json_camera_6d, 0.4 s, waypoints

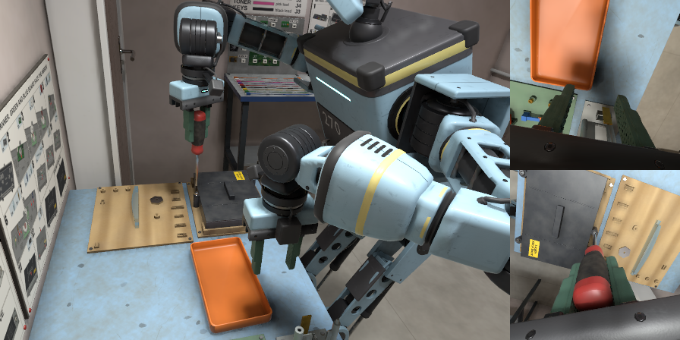R -132 -81 845, -10 87 49, -70 29 -66, 29. L 32 157 633, -9 87 48, 96 -6 28, 50. Base. Camera 1399, 9 -87 -48
{"right": {"position": [-0.132, -0.081, 0.845], "rotation": [0.711, 0.401, -0.577, -0.696, 0.291, -0.656], "gripper": 0.029}, "left": {"position": [0.032, 0.157, 0.633], "rotation": [-0.275, -0.488, 0.828, 0.957, -0.060, 0.282], "gripper": 0.050}, "base": [0.000, 0.000, 0.000]}

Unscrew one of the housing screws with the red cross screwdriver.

{"right": {"position": [-0.130, -0.082, 0.847], "rotation": [-0.175, 0.464, -0.868, -0.982, -0.151, 0.118], "gripper": 0.000}, "left": {"position": [0.032, 0.157, 0.634], "rotation": [-0.275, -0.488, 0.828, 0.957, -0.061, 0.282], "gripper": 0.050}, "base": [0.000, 0.000, 0.000]}
